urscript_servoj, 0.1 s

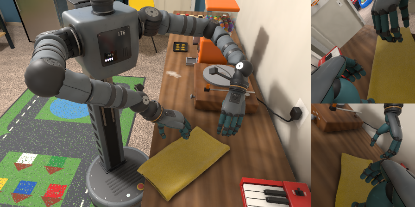R joints 105 23 -129 113 47 -19 56, 392 58 100, 3 8 -100, 40 91 8, 52, tips 15 13 125, 21 80 126, 4 80 125, -13 81 121, -28 82 109. L joints 68 65 -80 89 118 -47 -54, 481 220 105, 5 -16 -99, -50 85 -16, 52, tips 15 -13 124, 21 -80 125, 4 -81 126, -12 -81 122, -28 -83 109. Torso joints 741. Camera 773 -328 697, -60 48 -65, 62 78 1
servoj([1.8297, 0.3984, -2.2433, 1.9791, 0.8217, -0.3309, 0.9778]) # right
rq_move(117) # right
set_thumb([0.015, 0.013, 0.125]) # right
set_index([0.021, 0.080, 0.126]) # right
set_middle([0.004, 0.080, 0.125]) # right
set_ring([-0.013, 0.081, 0.121]) # right
set_little([-0.028, 0.082, 0.109]) # right
servoj([1.1905, 1.1361, -1.4021, 1.5550, 2.0653, -0.8119, -0.9363]) # left
rq_move(116) # left
set_thumb([0.015, -0.013, 0.124]) # left
set_index([0.021, -0.080, 0.125]) # left
set_middle([0.004, -0.081, 0.126]) # left
set_ring([-0.012, -0.081, 0.122]) # left
set_little([-0.028, -0.083, 0.109]) # left
set_torso([0.741])

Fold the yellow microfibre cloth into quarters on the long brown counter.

servoj([1.8594, 0.3288, -2.2712, 1.9298, 0.9353, -0.2722, 0.8872]) # right
rq_move(116) # right
set_little([-0.028, 0.083, 0.109]) # right
servoj([1.1956, 1.1047, -1.3937, 1.5129, 2.0741, -0.8616, -0.9904]) # left
set_index([0.021, -0.081, 0.125]) # left
set_little([-0.028, -0.082, 0.109]) # left
